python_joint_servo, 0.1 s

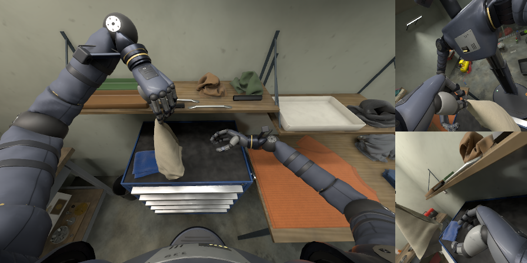R joints 26 47 -43 97 127 -43 0, 472 -81 1174, -39 89 -25, 92 40 0, 40, tips 15 19 125, 21 74 126, 4 74 125, -12 74 121, -28 75 109. L joints 81 33 -53 94 130 -106 -61, 410 106 1391, -11 -10 -99, 73 67 -15, 0, tips 17 -42 125, 23 -54 126, 4 -45 125, -12 -47 122, -28 -49 109. Torso joints 940. Base. Head 0 49. Camera 128 0 1649, 66 0 -75, 0 -100 0
right.servo_j([0.455, 0.821, -0.750, 1.696, 2.221, -0.742, -0.006])
right.gripper.move(0.040)
right.move_thumb(0.015, 0.019, 0.125)
right.move_index(0.021, 0.074, 0.126)
right.move_middle(0.004, 0.074, 0.125)
right.move_ring(-0.012, 0.074, 0.121)
right.move_little(-0.028, 0.075, 0.109)
left.servo_j([1.406, 0.578, -0.923, 1.634, 2.274, -1.858, -1.061])
left.gripper.move(0.000)
left.move_thumb(0.017, -0.042, 0.125)
left.move_index(0.023, -0.054, 0.126)
left.move_middle(0.004, -0.045, 0.125)
left.move_ring(-0.012, -0.047, 0.122)
left.move_little(-0.028, -0.049, 0.109)
torso.move(0.940)
base.move(0.000, 0.000, 0.000)
head.move(0.001, 0.849)

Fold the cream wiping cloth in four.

right.servo_j([0.511, 0.801, -0.786, 1.658, 2.232, -0.801, -0.024])
right.gripper.move(0.036)
right.move_thumb(0.015, 0.019, 0.124)
right.move_index(0.021, 0.071, 0.125)
right.move_middle(0.004, 0.073, 0.125)
right.move_ring(-0.012, 0.071, 0.122)
right.move_little(-0.028, 0.074, 0.109)
left.servo_j([1.406, 0.578, -0.923, 1.634, 2.274, -1.858, -1.062])
left.move_thumb(0.018, -0.066, 0.115)
left.move_index(0.020, -0.039, 0.120)
left.move_middle(0.005, -0.040, 0.122)
left.move_little(-0.027, -0.049, 0.109)
head.move(0.001, 0.848)
